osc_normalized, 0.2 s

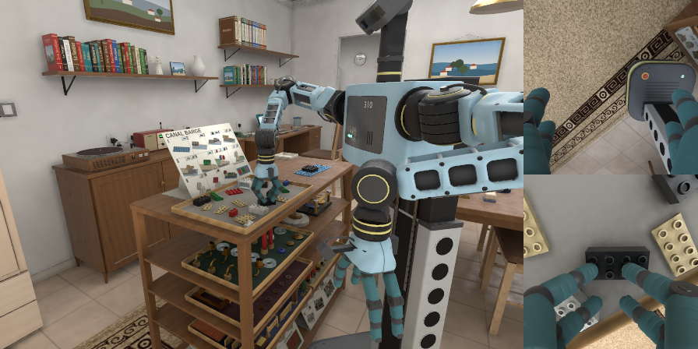R 324 -264 40, 0 0 -100, -99 -16 0, 22, tips 18 -20 131, 19 18 130, -19 16 130, -19 -16 130. L 283 342 59, 0 0 -100, 0 -100 0, 112, tips 19 66 131, 19 -66 131, -19 -66 131, -19 66 131. Base. Camera 544 734 421, -19 -94 -27, -98 20 -2

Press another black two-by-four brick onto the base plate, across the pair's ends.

[0.000, 0.000, 0.000, 0.000, 0.000, 0.000, 0.57, 0.000, 0.000, 0.000, 0.000, 0.000, 0.000, 0.000, 0.000, 0.000, 0.000, 0.000, 0.000, 0.000, 0.000, 0.000, 0.000, 0.000, 0.000, -1.00, 0.000, 0.000, 0.000, 0.000, 0.000, 0.000, 0.000, 0.000, 0.000, 0.000, 0.000, 0.000, 0.000, 0.000, 0.000]
